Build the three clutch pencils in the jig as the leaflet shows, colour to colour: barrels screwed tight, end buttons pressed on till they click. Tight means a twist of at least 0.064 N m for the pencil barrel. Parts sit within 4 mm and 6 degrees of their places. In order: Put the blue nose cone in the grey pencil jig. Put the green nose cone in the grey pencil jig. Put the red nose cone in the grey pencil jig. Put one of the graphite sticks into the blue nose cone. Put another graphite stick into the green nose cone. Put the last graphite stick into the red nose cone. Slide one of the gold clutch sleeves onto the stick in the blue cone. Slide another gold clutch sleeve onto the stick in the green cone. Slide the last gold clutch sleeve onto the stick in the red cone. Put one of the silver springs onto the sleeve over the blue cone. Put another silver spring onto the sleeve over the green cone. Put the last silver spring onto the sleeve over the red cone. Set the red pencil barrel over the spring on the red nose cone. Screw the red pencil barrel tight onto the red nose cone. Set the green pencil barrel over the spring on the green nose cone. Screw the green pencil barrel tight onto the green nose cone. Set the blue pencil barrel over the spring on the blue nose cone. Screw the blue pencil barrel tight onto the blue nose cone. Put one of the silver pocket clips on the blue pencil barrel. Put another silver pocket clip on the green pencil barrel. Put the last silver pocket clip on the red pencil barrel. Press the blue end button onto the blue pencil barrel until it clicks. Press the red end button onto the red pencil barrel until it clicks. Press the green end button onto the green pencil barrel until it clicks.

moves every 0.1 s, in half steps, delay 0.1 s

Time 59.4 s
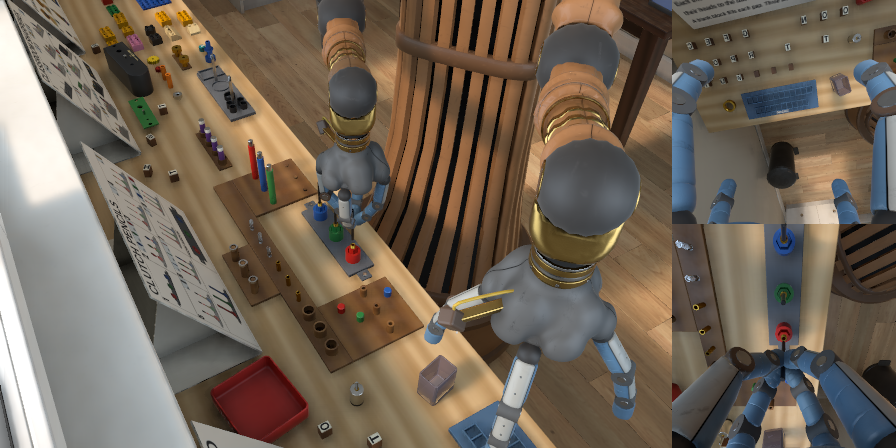C546 R508723472500600501596500473000t500490679i509500679m500510679r489500679e504673573 L555664351500600499411500546195t500610679i610500679m500390679r390500679e585624447

R499510503
R499510503
R499508503
R500506504
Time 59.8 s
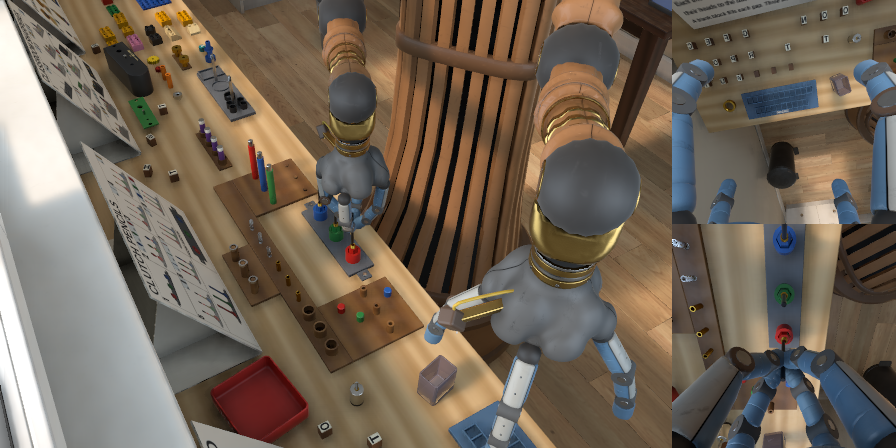C546 R508726472500600501596500473000t500490678i509500679m500510678r489500678e504673574 L555664351500600499411500546195t500610679i610500679m500390679r390500679e585624447

R501506504
R501506502
R499506503
R499508503
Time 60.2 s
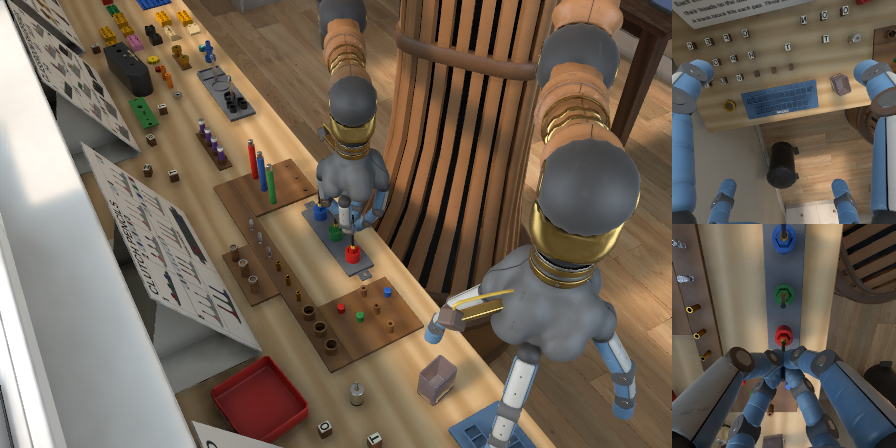C546 R508727472500600501596500473000t500490678i509500679m500510678r489500678e504673574 L555664351500600499411500546195t500610679i610500679m500390679r390500679e585624447

R500510504
R501510502
R501510502
R501510502
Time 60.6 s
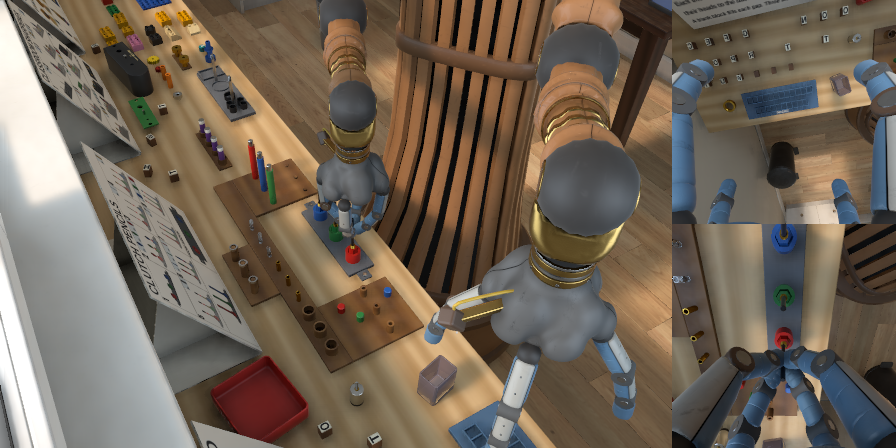C546 R508730472500600501596500473000t500490678i509500679m500510678r489500678e505673574 L555664351500600499411500546195t500610679i610500679m500390679r390500679e585624447

R499510503
R501508502
R501506502
R499506503
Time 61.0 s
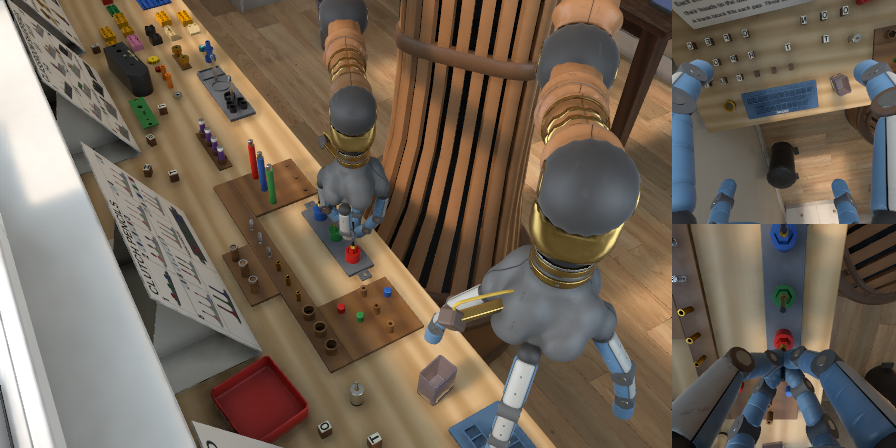C546 R508732472500600501596500473000t500490678i509500679m500510678r489500678e505673575 L555664351500600499411500546195t500610679i610500679m500390679r390500679e585624447

R499506503
R499504503
hold
hold
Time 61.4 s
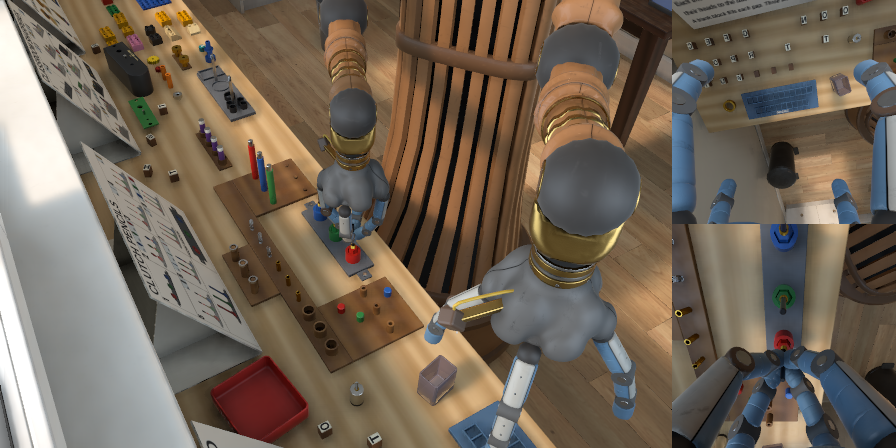C546 R508733472500600501596500473000t500490678i509500678m500510678r489500678e505673575 L555664351500600499411500546195t500610679i610500679m500390679r390500679e585624447

R501502504t500505497i493500496m499493496r508500496
Rt500501500i499500500m500499500r501500500
Rt500499500i501500500m500501500r499500500
R499502503t500498500i502500500m500501500r498500500
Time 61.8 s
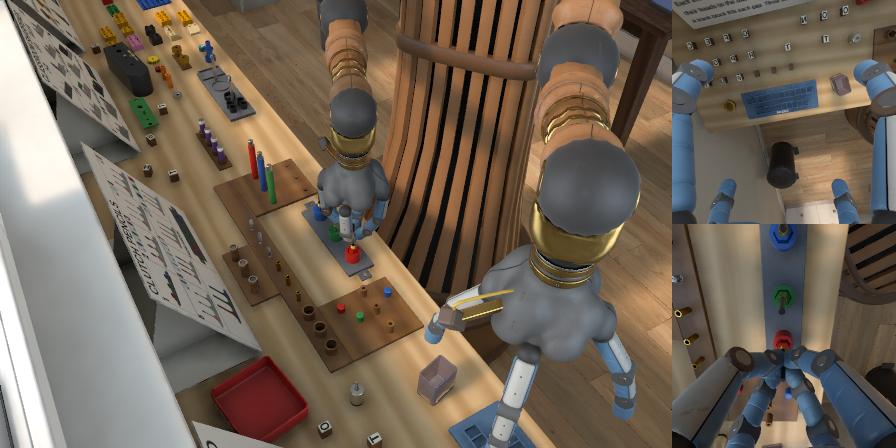C546 R508733472500600501596500473002t500489679i510500679m500511679r488500679e505673575 L555664351500600499411500546195t500610679i610500679m500390679r390500679e585624447

Rt500498499i502500499m500502499r498500499
Rt500497499i503500499m500503499r497500499
R499494503t500491500i510500500m500510500r491500500
R499488503m500509500r492500500
